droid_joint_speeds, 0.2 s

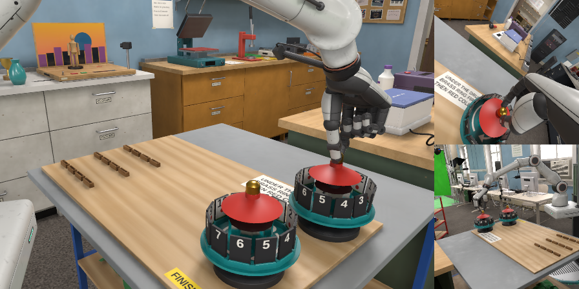R joints -1 37 73 8 45 -48, 809 79 197, -3 -3 -100, 91 42 -4, 6, tips 16 47 176, 28 86 179, 9 63 102, -14 59 91, -31 57 82. Torso joints 518. Base. Camera 335 -515 465, 29 89 -34, 95 -31 2

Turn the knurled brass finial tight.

[0.00, 0.00, 0.00, 0.00, 0.00, 0.00, 1.00, 0.012, -0.003, 0.000, -0.012, 0.002, 0.003, 0.000, 0.000, 0.000, 0.000, 0.000, 0.000, 0.000, 0.000, 0.000, 0.000, 0.000, 0.000, 0.00]
